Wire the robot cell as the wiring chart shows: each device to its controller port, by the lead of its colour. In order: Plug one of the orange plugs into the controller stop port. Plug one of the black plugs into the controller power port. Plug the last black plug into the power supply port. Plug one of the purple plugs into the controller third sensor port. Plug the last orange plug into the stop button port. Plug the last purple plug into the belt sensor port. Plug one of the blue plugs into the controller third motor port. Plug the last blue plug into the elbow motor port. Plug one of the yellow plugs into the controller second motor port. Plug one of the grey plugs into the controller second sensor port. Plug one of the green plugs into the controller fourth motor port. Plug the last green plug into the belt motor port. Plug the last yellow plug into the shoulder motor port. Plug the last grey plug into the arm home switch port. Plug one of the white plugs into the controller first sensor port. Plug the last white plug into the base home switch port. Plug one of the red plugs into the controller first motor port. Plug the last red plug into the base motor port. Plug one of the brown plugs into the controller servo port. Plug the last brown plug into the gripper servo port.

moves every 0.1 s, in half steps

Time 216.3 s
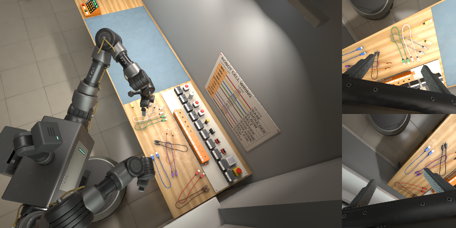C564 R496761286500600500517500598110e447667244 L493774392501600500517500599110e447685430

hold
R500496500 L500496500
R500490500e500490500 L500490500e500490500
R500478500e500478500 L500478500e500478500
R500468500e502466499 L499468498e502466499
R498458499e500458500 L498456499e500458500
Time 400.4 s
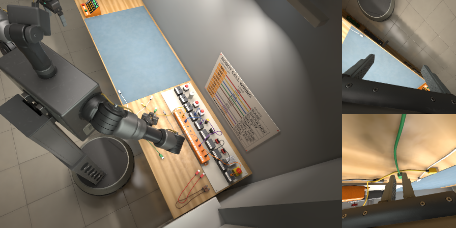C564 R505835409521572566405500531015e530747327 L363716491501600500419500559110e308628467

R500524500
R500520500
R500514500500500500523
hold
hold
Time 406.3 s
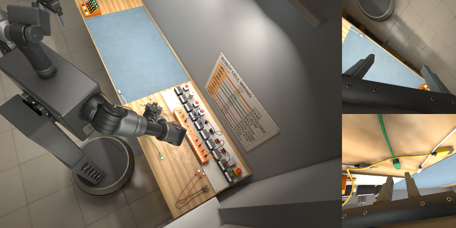C564 R510831426521572566405500530027e532744338 L363716492501600500419500559110e308628467

R502538508e484514517
R502536508
R502530506
R501524502
R500512500
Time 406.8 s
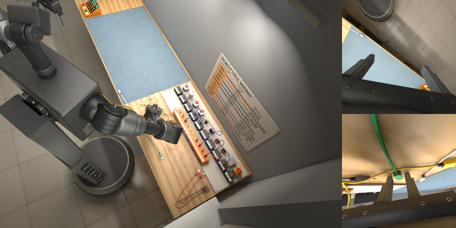C564 R511839427521572566405500530027e528748341 L363716492501600500419500559110e308628467

hold
hold
R500500500500500500473
hold
hold
hold
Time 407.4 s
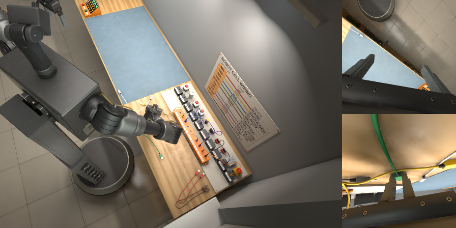C564 R511839427521572566405500530015e528748341 L363716491501600500419500559110e308628467

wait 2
R494486495
R485470492
R467446480499498498500
R452436470498494492500e520480484
R457444460492486481500
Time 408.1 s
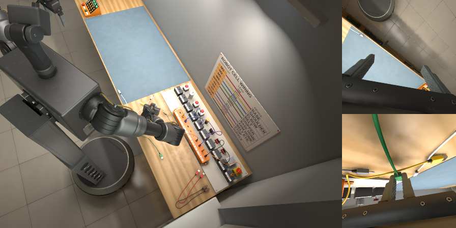C564 R506831424521573566404502528015e531745338 L363716492501600500419500559110e308628467

R474462455487476468500
R501478448478464454500
R523482437471452442500
R540480424464446433500e529462498
R548476413461442430500e524470476
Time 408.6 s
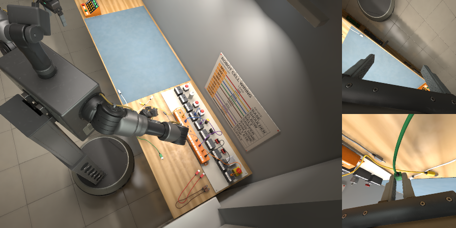C564 R506824411530575560409541494015e536739336 L363716492501600500419500559110e308628467

R552474406457442431500e514484448
R551474404456442434500e503498430
R551474404452442435500e498502430
R551474404450442435500e498502442
R557474410449442438500e495500439
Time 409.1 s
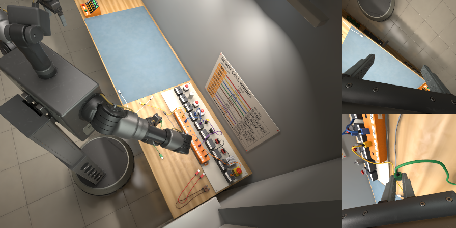C564 R517818390542575550451566443015e538736322 L363716491501600500419500559110e308628467

R564474419447442440500e491498428
R581478435441442440500e498484430
R598480459439442441500e516462456
R617484493441446448500
R631488520445452456500
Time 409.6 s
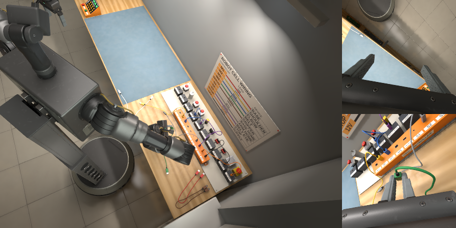C564 R538812375558571539521533408015e540730311 L363716491501600500419500559110e308628467

R632492539452462464500
R624494545461470474500
R597500538475482484500
R570508527488490493500
R539524518
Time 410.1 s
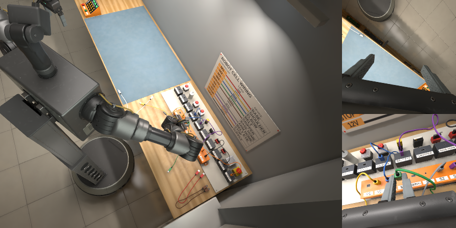C564 R565812384565568533545500410015e545720313 L363716492501600500419500559110e308628467

R518538511498498501500
R504542505
R500536500
R498520501
R498508499
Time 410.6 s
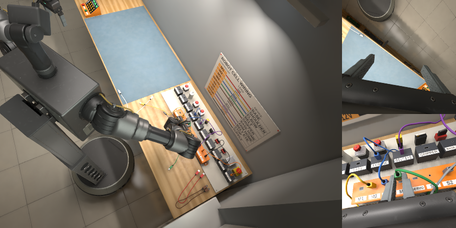C564 R567820386565569533545500411015e544725317 L363716492501600500419500559110e308628467

hold
hold
hold
R500506500501500498500
R500512500
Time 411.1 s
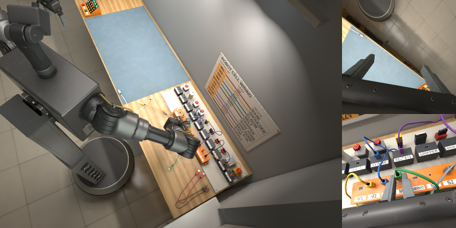C564 R567821385565568533545500411015e544725317 L363716492501600500419500559110e308628467

R498516501
R499514502
R501514502
R500512500
R500508500
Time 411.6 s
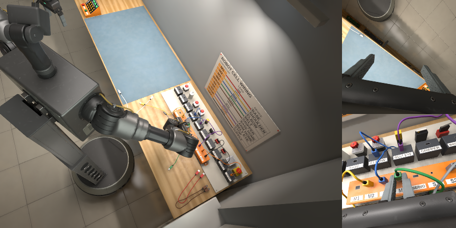C564 R567824386566568533545500411015e543728319 L363716491501600500419500559110e308628467

hold
hold
hold
R500512500
R500522500
R500528500
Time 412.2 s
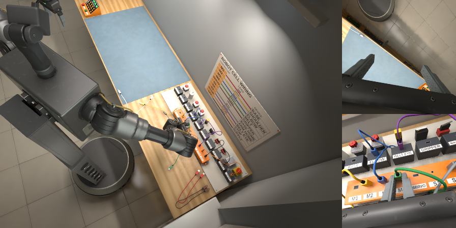C564 R567825385566567533545500411015e542729320 L363716491501600500419500559110e308628467

R502528499
R502528499
R502518499
R502510499
R502502499
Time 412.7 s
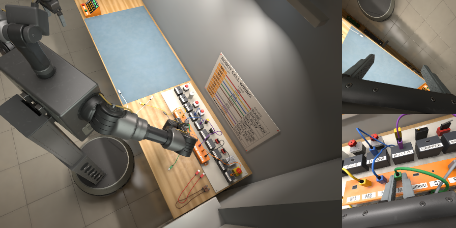C564 R567827386567567534545500411015e541730320 L362716491501600500419500559110e308628467

R502498499
R500496500
hold
R500496500
hold
hold
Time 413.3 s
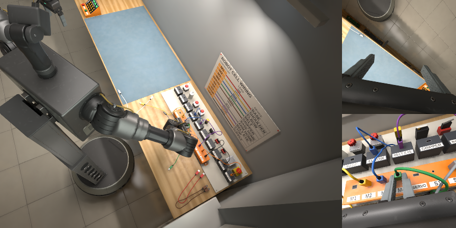C564 R567827386565568533545500411015e542729320 L363716492501600500419500559110e308628467

R500496500500502500510
R500496500500502500509
hold
R500496500501500498500
R497498497
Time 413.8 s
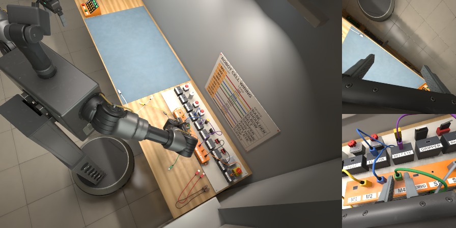C564 R567826386566568533545500411024e542729320 L363716491501600500419500559110e308628467

R493490496e506490500
R483476490
R461450482
R439430470500500500516
R427428463498498501500
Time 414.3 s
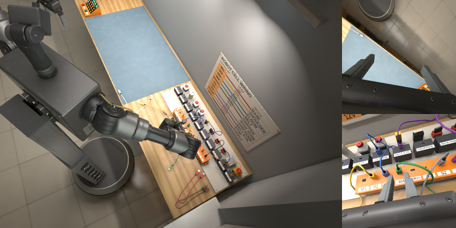C564 R561818382566568533545500411024e544724316 L363716492500600500419500559110e308628467

R430440460496496501500
R450466458492494502500
R471492458487494504500
R488510453480492510500
R492518444475490516500
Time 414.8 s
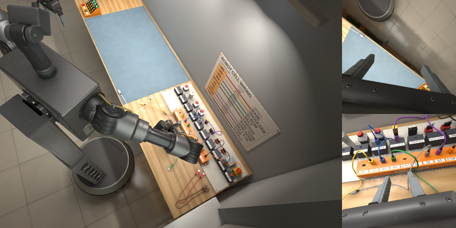C564 R550811371561574529550493414040e545719309 L363716492501600500419500559110e308628467

R492520429473490522500
R489522420471490529500
R489524412467490537500e507454473
R487528400461492545500e508458485
R486532387454492555500e510464497
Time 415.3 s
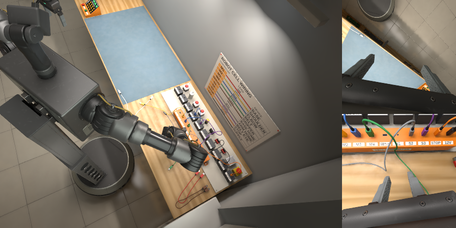C564 R547817351536593512560487421040e546709300 L363716491501600500419500559110e308628467

R483532378447494568500e510476512
R481526376443494577500e512492534
R477520386441496582500
R477512398441498582500
R479508421447500576500
